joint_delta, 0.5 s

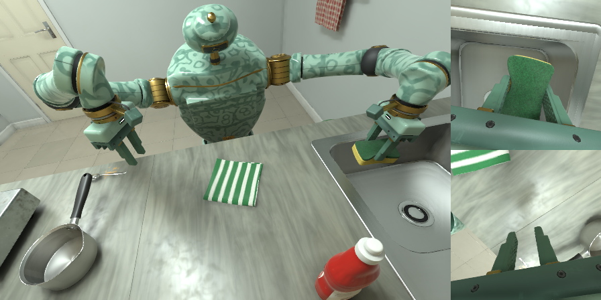R joints 152 46 -98 95 -111 135 -66, 546 -245 988, 0 1 -100, 93 -38 0, 28. L joints 127 66 -85 91 -121 128 -114, 574 382 867, -1 -17 -99, -99 12 -1, 49. Torso joints 82. Camera 929 -21 1312, -72 -1 -69, 13 98 -14

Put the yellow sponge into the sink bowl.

L330565497523544295537498
